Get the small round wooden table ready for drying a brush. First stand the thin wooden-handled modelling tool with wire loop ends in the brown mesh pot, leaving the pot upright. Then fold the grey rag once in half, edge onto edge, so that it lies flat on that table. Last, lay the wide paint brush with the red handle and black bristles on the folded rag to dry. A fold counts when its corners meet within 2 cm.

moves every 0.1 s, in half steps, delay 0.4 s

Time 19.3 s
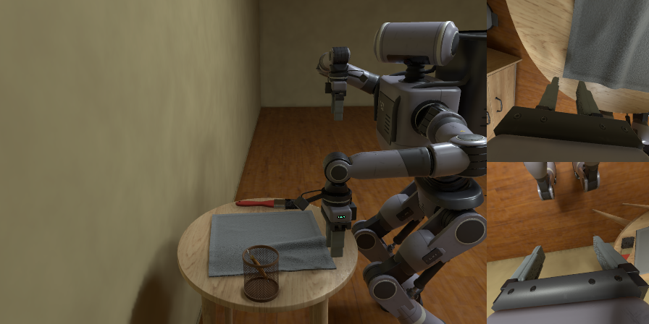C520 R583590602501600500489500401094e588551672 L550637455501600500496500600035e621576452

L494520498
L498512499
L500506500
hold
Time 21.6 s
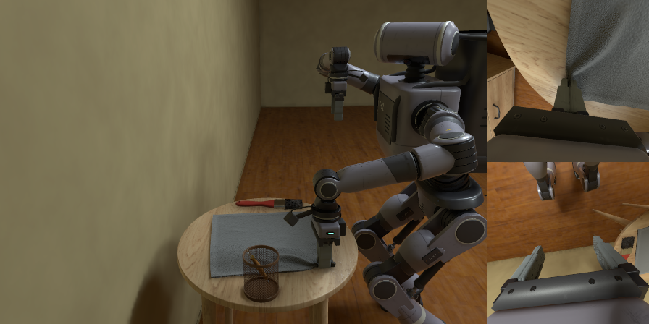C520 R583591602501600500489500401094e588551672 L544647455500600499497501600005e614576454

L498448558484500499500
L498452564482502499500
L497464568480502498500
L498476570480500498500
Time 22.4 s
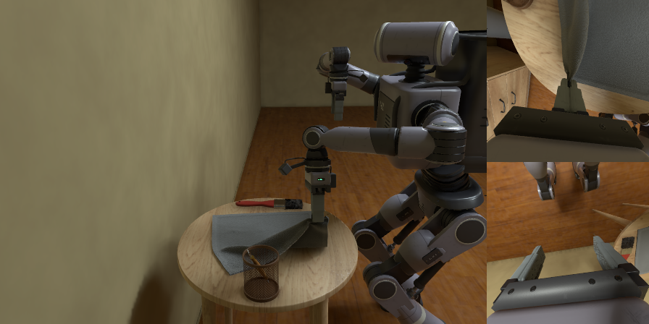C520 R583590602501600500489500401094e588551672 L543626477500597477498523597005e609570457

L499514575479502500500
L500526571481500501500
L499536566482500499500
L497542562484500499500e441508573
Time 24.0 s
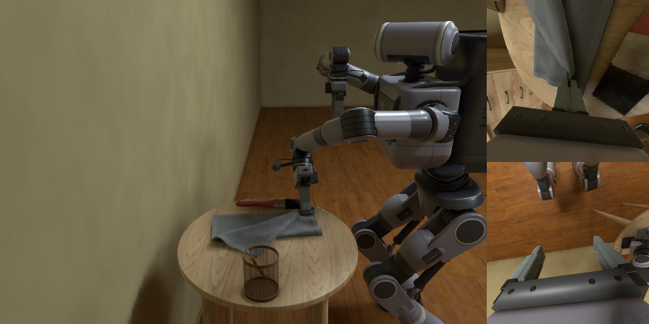C520 R583590602501600500489500401094e588551672 L543643520500579438499562579005e571569496

hold
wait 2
L500500500
L498494506
L499486512
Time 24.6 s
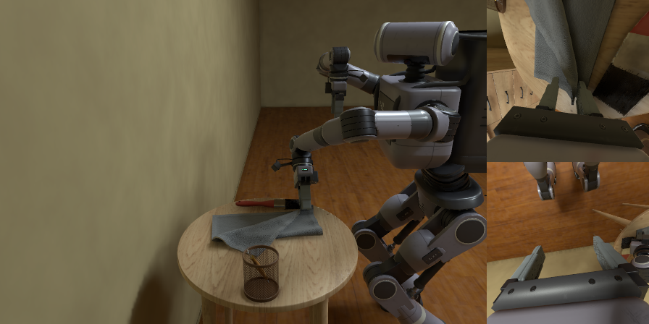C520 R583590602501600500489500401094e588551672 L543643520500579438499562579035e571569496

L500474521
L499466525
L492466519503494503500
L483468501508486509500
L470476473514474517500
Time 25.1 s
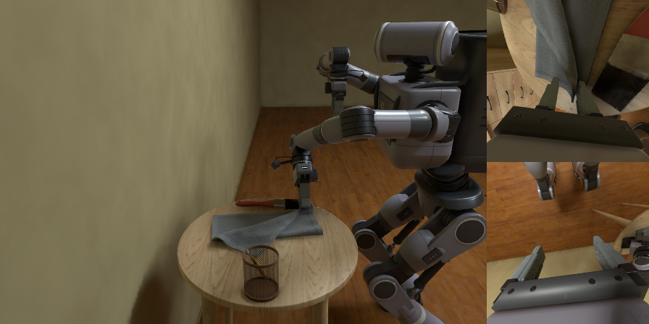C520 R583591602501600500489500401094e588551672 L543641522500579438499562579036e571568496

L461484449520466523500
L453488432524462526500
L450490427524460526500
L450496429522462523500
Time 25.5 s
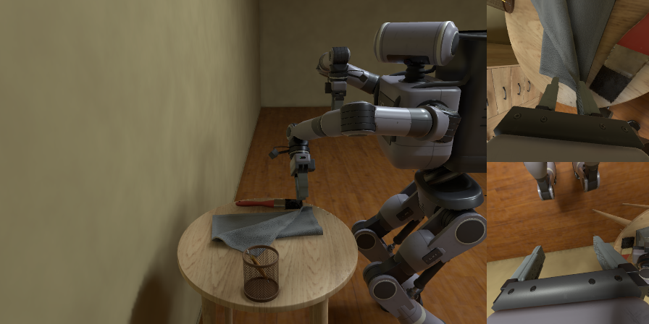C520 R583590602501600500489500401094e588551672 L541634524501581442491558581036e571565497

L447502426520464523500
L448508427517468522500
L448512427515472519500e517506478
L447512426515472519500e513508483
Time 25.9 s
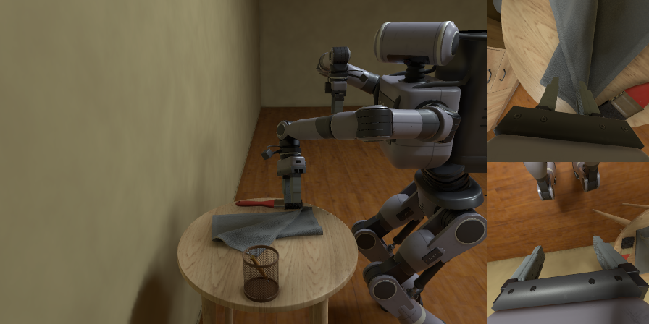C520 R583590602501600500489500401094e588551672 L530632510501590457458539582036e578565485

L447510426515472519500
L450512427515472519500
L453510434514476517500
L465508450511482514500
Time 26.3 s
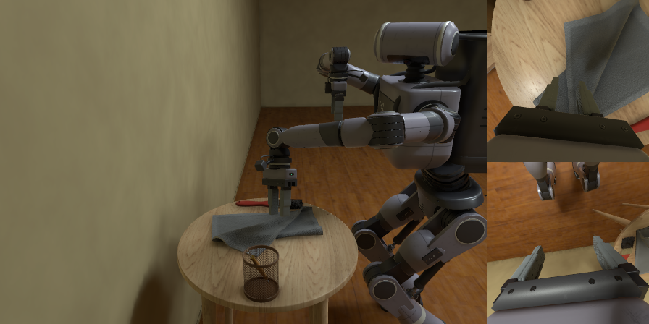C520 R583591602501600500489500401094e588551672 L519633494496595469435521573036e582568477

L477506470508488509500
L488502484503494505500
hold
hold
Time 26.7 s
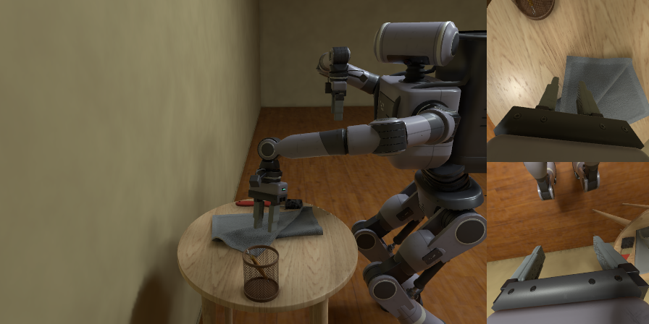C520 R583590602501600500489500401094e588551672 L508636479489597478420504559036e583571476

hold
L497514495
L493528490500498500500
L491540489
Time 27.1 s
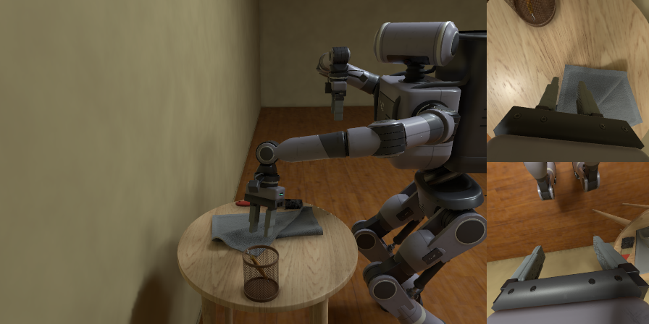C520 R583590602501600500489500401094e588551672 L506636476487597480417500556036e583573476

L491542489
L493532494499500502500
L499520498
hold
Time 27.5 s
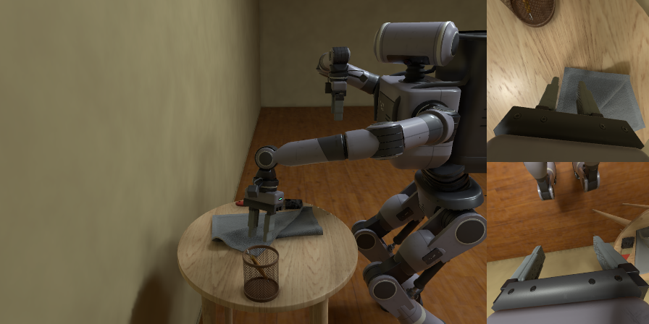C520 R583590602501600500489500401094e588551672 L505640475487597480417500555036e582574477

hold
hold
L500500500
L500502500
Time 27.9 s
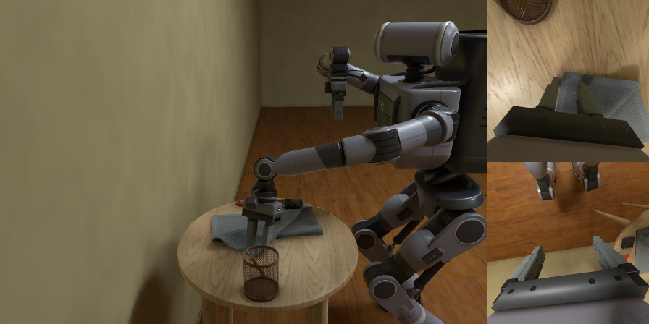C520 R583590602501600500489500401094e588551672 L504646474487597480417500555036e581577478

L500506500
L500508500
L500506500500500500464
L500506500
hold
L500506500
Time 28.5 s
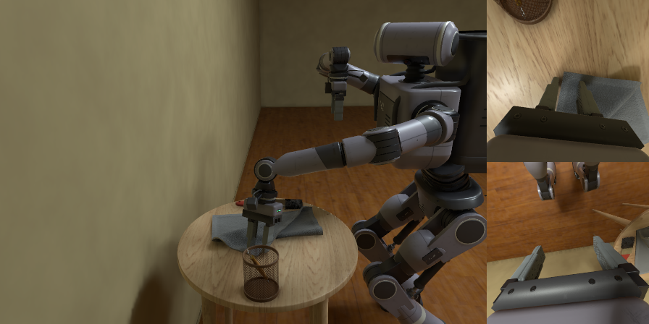C520 R583590602501600500489500401094e588551672 L504647474486597480417500555036e581578478

hold
hold
L502508499
hold
hold
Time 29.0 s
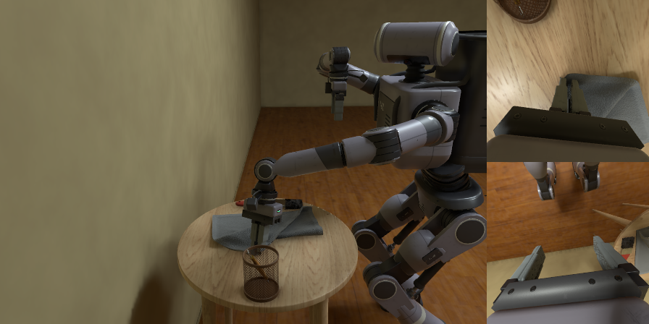C520 R583590602501600500489500401094e588551672 L503647474486597480417499555005e581578478

L499500504499504498500
L495492509494506498500
L488476519490512499500
L483462528488518499500
L479458536484522497500
L476462539482526497500
L475466543480528496500
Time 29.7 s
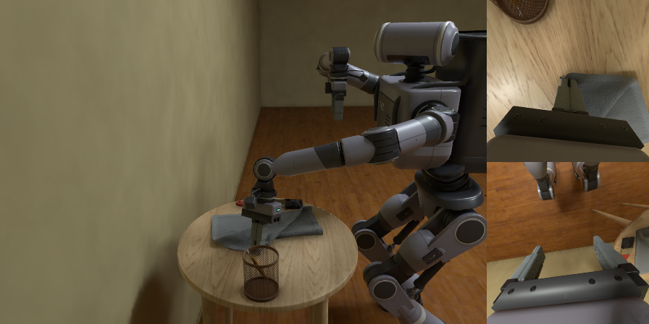C520 R583591602501600500489500401094e588551672 L503646475486597478418501557005e580577479

L475470543480528498500
L475478543480528498500
L475486543480528496500
L475494543480528496500
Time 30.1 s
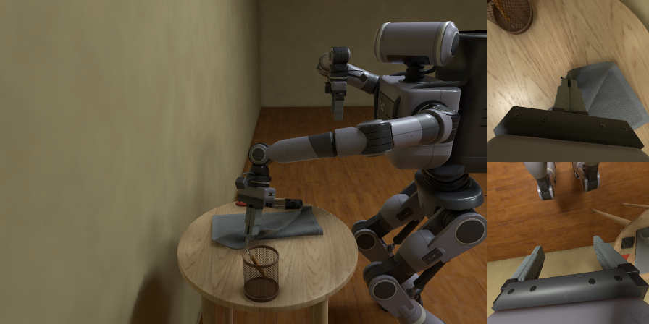C520 R583590602501600500489500401094e588551672 L499638482484594470428509569005e577574483

L474498545480528498500
L474500545480528498500
L473500544480528496500
L473502542480528496500
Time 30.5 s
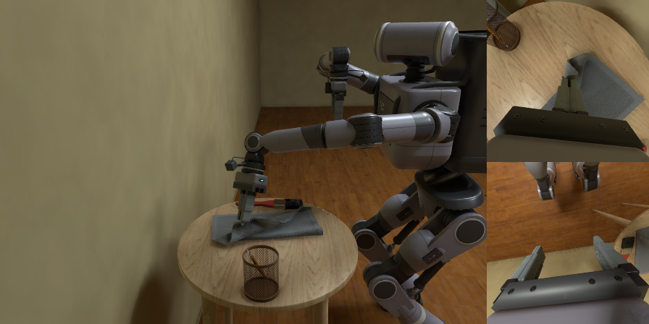C520 R583590602501600500489500401094e588551672 L494633491478589460444522580004e573571491

L475506543480528498500
L475512543480528498500
L474516545480528498500
L477520543480528498500
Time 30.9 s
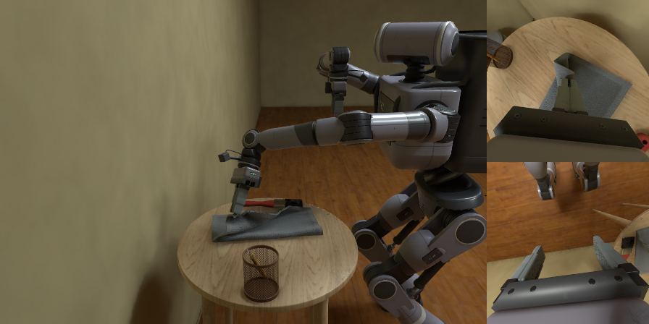C520 R583590602501600500489500401094e588551672 L488633501470583453462535586004e569572500

L478522541480526496500
L479522536484522497500
L482522532486520498500
L488516521490514499500
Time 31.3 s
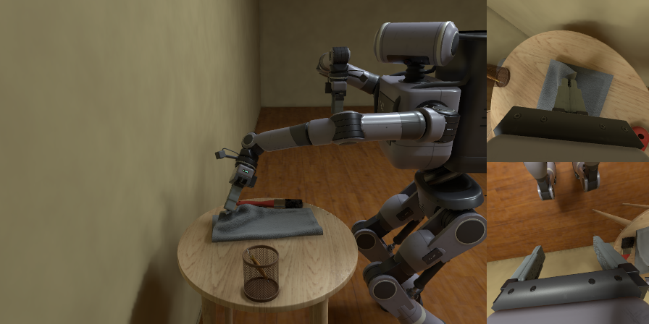C520 R583590602501600500489500401094e588551672 L483636510461576448480549585004e567575509

L492512512494510500500
L496506505
hold
L500500500
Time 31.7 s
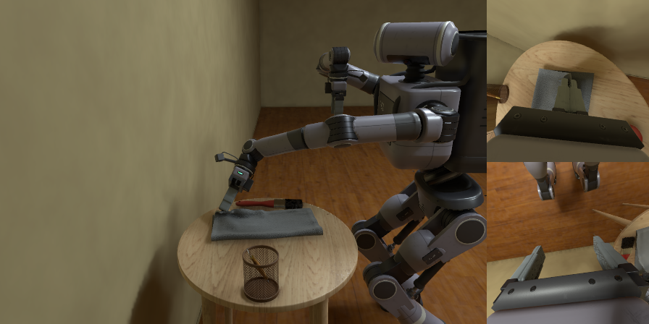C520 R583590602501600500489500401094e588551672 L478641518453570446496559580004e565579517

hold
L500500500501500498526
hold
L500500500
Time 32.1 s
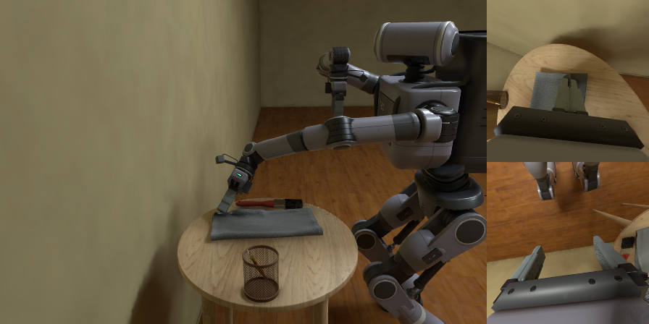C520 R583590602501600500489500401094e588551672 L477642520451568446499562579004e565581519

hold
hold
hold
hold
L503494503
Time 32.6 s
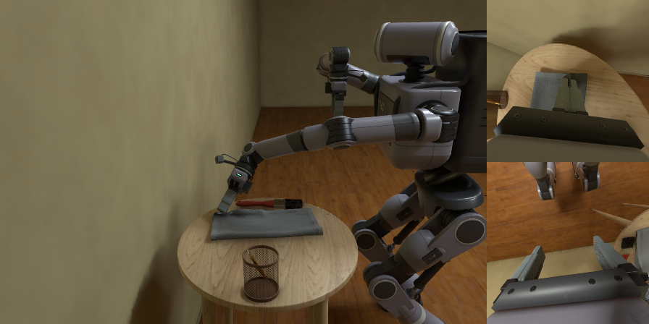C520 R583590602501600500489500401094e588551672 L477642520451569446500561579007e565581519

L506488508
L512480516
L516474523500500500503
L521470527503498497500
L527470529509498492511
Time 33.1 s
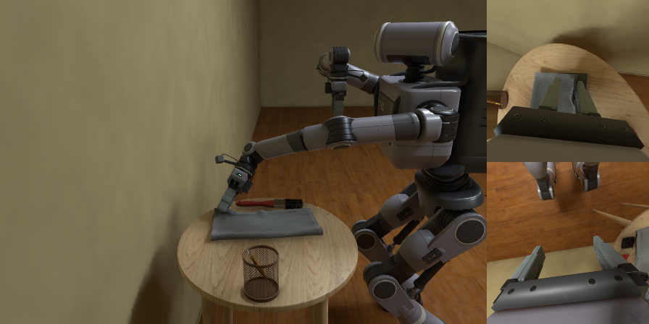C520 R583590602501600500489500401094e588551672 L478642520451569446500561579030e565580519

L531478528519498485500
L538484526528496477508
L544490527536496471500
L547494530539496468503
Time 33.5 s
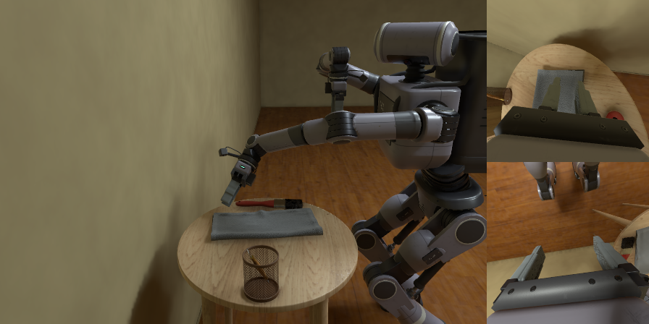C520 R583590602501600500489500401094e588551672 L481637524452570447500561579030e565576517

L553504532539494466500
L556512535539494468500
L558518536536496469500
L557518533534496470500
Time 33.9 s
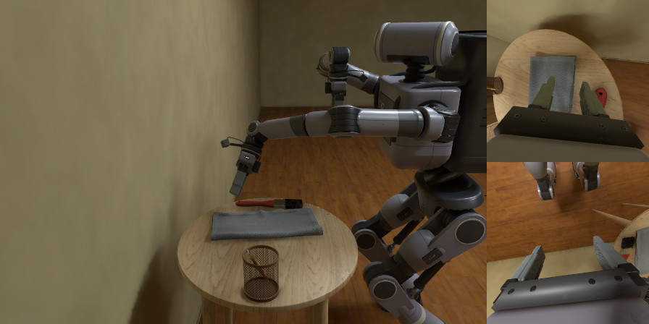C520 R583590602501600500489500401094e588551672 L489632531465585461507544590049e566571512

L543514525525496478500
L527510516517498486500
L512504510509500492500
L503500503
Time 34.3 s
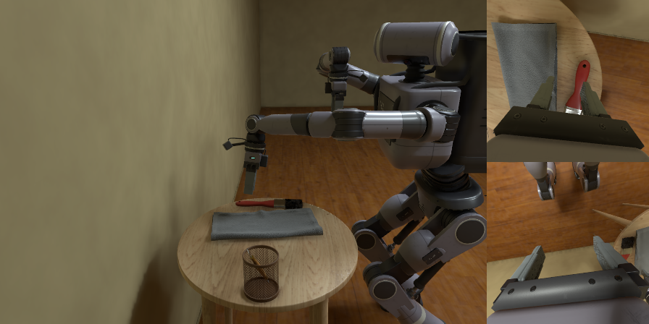C520 R583590602501600500489500401094e588551672 L501634538488598487511515598052e567572506

hold
hold
L496512499
L490522499498502501500
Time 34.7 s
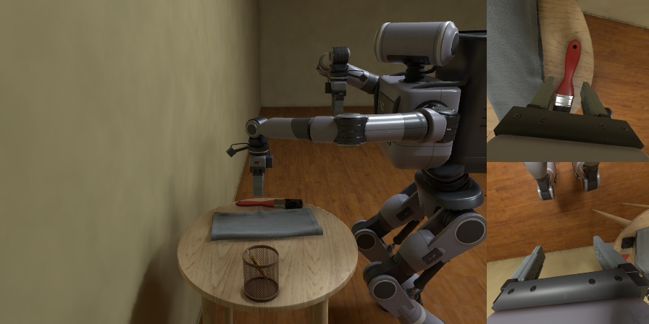C520 R583590602501600500489500401094e588551672 L508635542500600500510500599052e568574504

L485534502498504501500
L483540501
L487540500500502500500
L496534501
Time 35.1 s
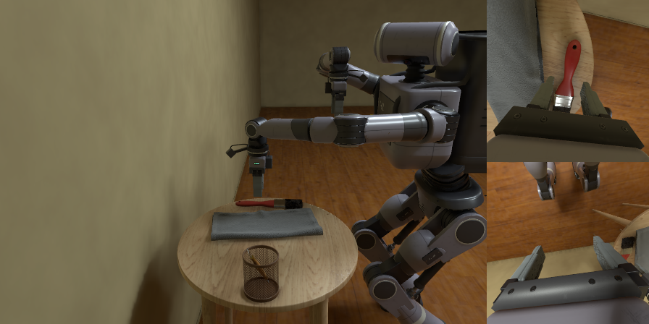C520 R583590602501600500489500401094e588551672 L507637542501600500510500599052e568575504

L498524499
L500516500
hold
L500502500
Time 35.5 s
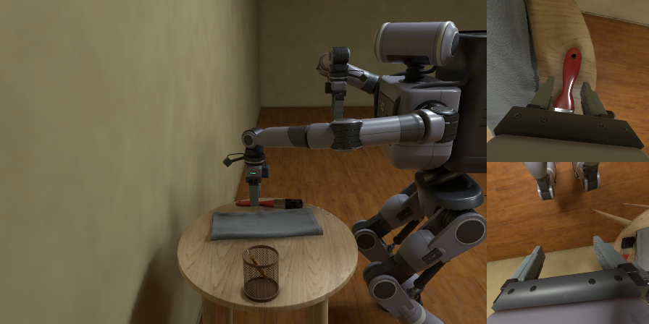C520 R583590602501600500489500401094e588551672 L504645542500600500512500599052e567579508

hold
L500500500500500500460
L500500500500500500460
L500500500500500500460
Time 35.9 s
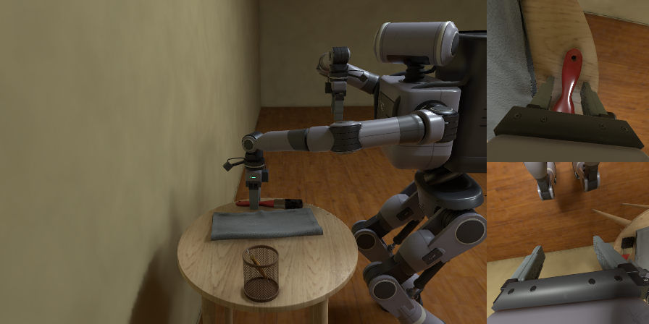C520 R583590602501600500489500401094e588551672 L504648542500600499512501599052e567581509

hold
L500500500500500500474
hold
L500496500
L500488500
L500474500
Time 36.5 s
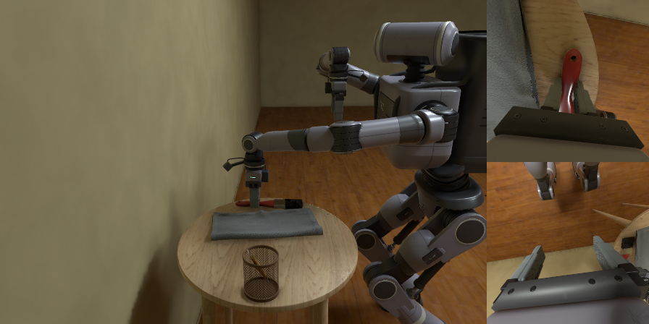C520 R583590602501600500489500401094e588551672 L504648542500600499513501599026e567581509

L500462500
L500462500
L500472500
L500482500
hold
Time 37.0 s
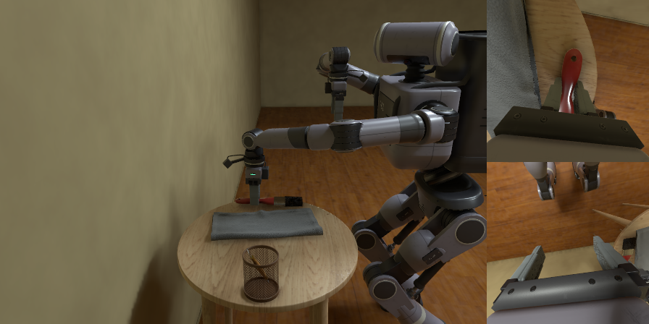C520 R583590602501600500489500401094e588551672 L504644542500600499513501599026e567580508

hold
hold
L500500485500498500500e502490492
L497500468500496500500e505494483
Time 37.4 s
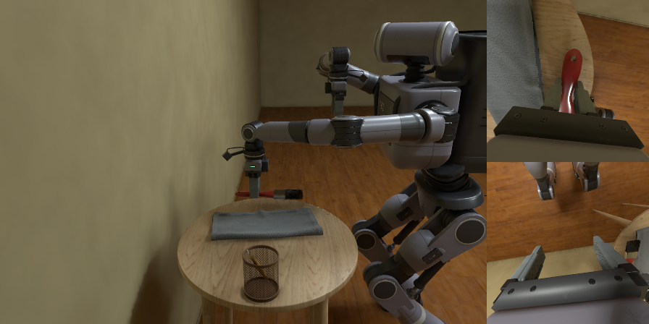C520 R583590602501600500489500401094e588551672 L504639542500600499513501599026e567577508

L493498444500492500500e508500471
L493500425501490498500e510500467
L490498412500490500500
L489498409500490500500
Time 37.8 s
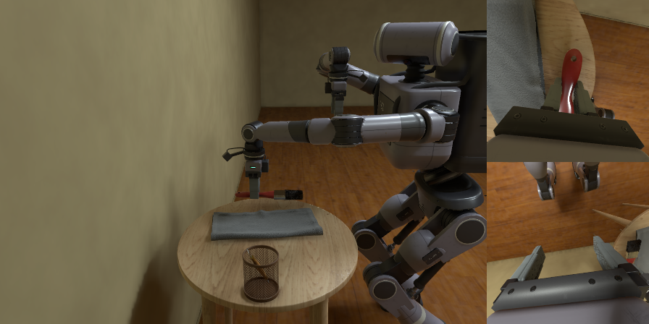C520 R583590602501600500489500401094e588551672 L504639540500600499512501599026e567576507

L488502413500488500500
L490504420500490500500
L494510442500494500500
L497518466500496500500
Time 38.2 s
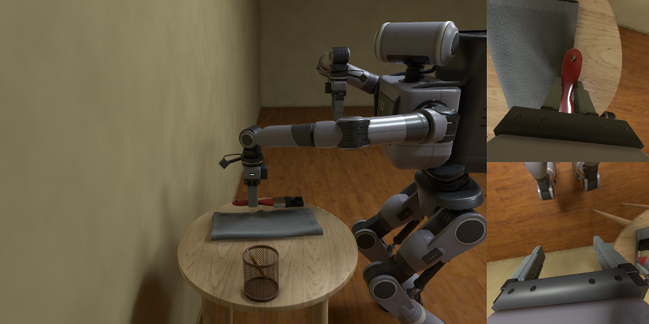C520 R583590602501600500489500401094e588551672 L502639524500600500505500600026e569576500

L498524485
L500526494
L499520502
L499512502
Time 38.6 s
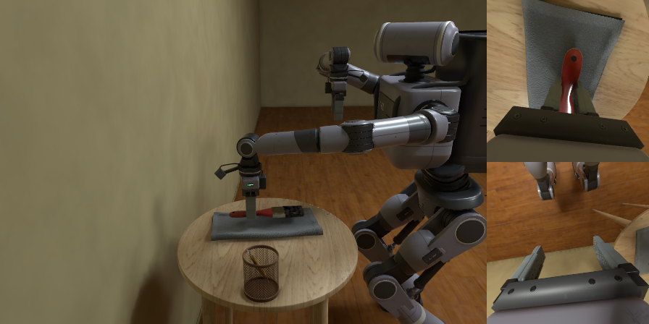C520 R583590602501600500489500401094e588551672 L500640509500600500498500600026e570577496

L500506500
L500502500
hold
hold
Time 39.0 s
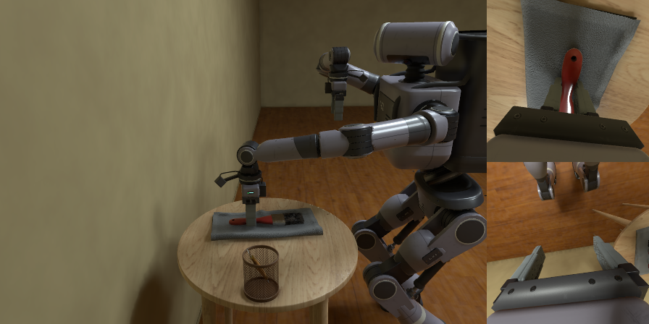C520 R583590602501600500489500401094e588551672 L500645508500600500498500600026e570580496

L500500500500500500534
L498496499500498500536
L498488499
L499474502500500500531
L502456501
L508440500500500500508
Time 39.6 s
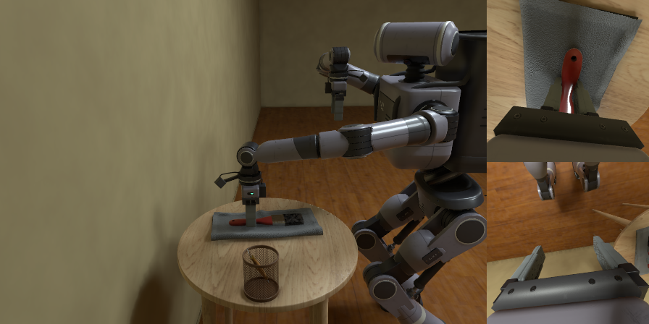C520 R583590602501600500489500401094e588551672 L500646508500600500498500600026e570580497

L526432503
L546428507500500500508
L565426506
L576426510500500500507
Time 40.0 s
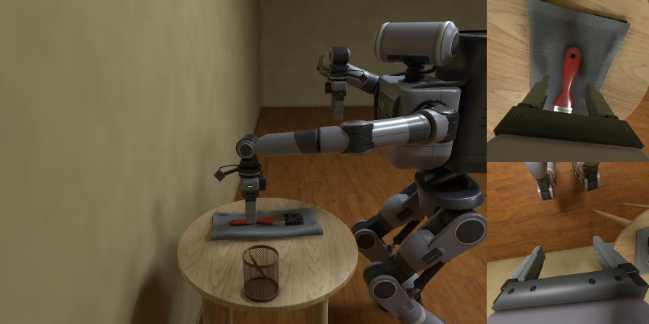C520 R583590602501600500489500401094e588551672 L500639508500600500497500600076e570578496

L582426511
L578430510501498498503
L558448507
L538466505
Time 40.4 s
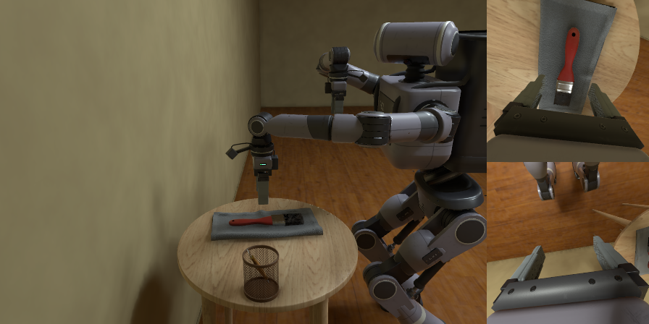C520 R583591602501600500489500401094e588551672 L511623509499600500498500600091e577569485

L520484504
hold
L500502500
hold
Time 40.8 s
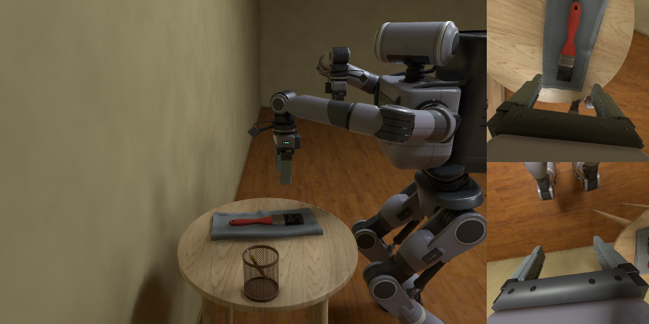C520 R583590602501600500489500401094e588551672 L525609511499600499497501600094e586563474

hold
hold
hold
hold
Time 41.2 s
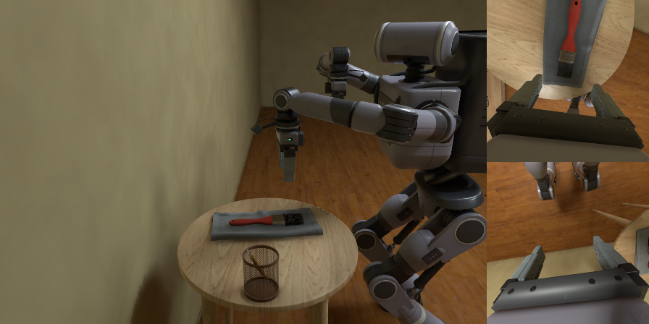C520 R583590602501600500489500401094e588551672 L527608511500600500497500600094e587563473

hold
hold
hold
hold
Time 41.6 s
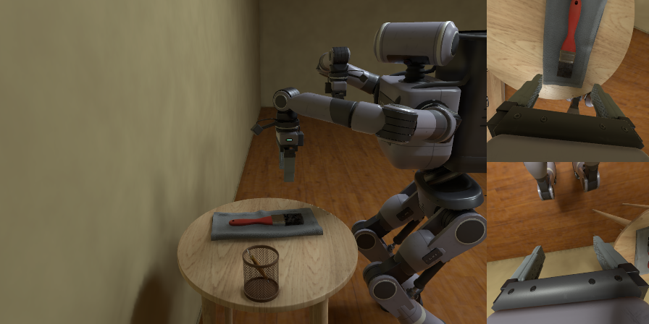C520 R583590602501600500489500401094e588551672 L527608511500600500497500600094e587563473

hold
hold
hold
hold
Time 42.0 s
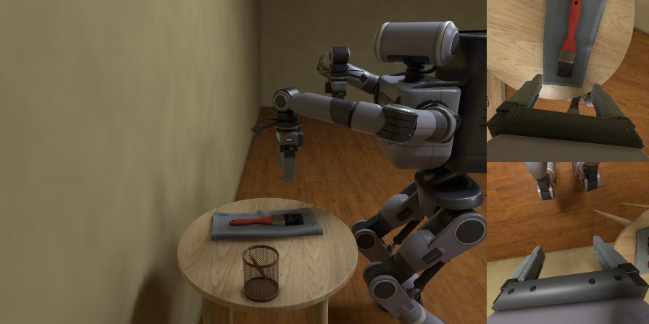C520 R583590602501600500489500401094e588551672 L527608511500600500497500600094e587563473

done
